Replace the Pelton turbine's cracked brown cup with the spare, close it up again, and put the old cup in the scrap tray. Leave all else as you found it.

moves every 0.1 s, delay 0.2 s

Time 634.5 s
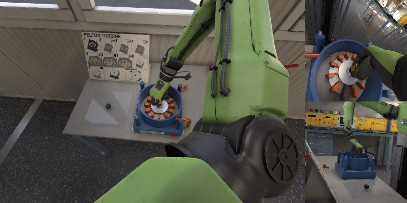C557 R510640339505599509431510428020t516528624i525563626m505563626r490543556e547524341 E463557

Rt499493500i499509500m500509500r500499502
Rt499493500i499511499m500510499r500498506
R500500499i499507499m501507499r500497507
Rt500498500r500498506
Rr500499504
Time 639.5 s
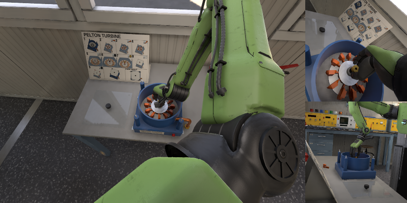C557 R508641340503600497459504591026t515527624i523569625m506566625r490540566e547528342 E463557

R500500500i500497501m500501500
R500500500499498499500i500497501m500501500
R500500500498493498500i500496500
R500500500497488499500i500494500
R501499500496486500500t500501500i500498500m500499500
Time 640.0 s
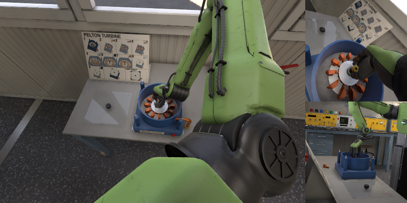C557 R509641340504600496456505590023t515527624i523564626m506565625r490540566e549528342 E463557

R501499500496485501500t501508499i500496499m500496499r500500499
R501499500497485502500t501512497i499494497m500494498r500500497
R501499500498484504500t501515496i499491497m500493497
R501499499500484505500r500500497
R501499499502483505500t500515495i498490497m499493497r500500497
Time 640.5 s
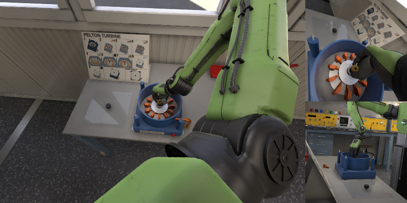C557 R509641340505600492435509575019t516529624i524563626m506564625r490540564e567530336 E463557

R500499499503483504500t501517494i498489496m499492496
R500500499504483503500t501518494i497487496m500490496r500500497
R500500499505482501500t500515495i498489496m500492497
R499501499504482500500t500512497i498491497m500494498r500501497
R499501499503482499500
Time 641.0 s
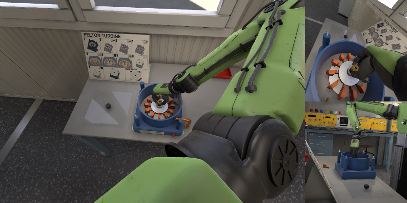C557 R509641340500600497414501552018t516530624i524562626m506563625r490540560e580537329 E463557

R499501500501482500500r500501498
R500501500499481501500t501515495r500501498
R500501500498481501500t501514496
R500500500499481500500t501516495i499491497m500493497r500501499
R500499500501482499500t502518495i499490497m500492497r500501499
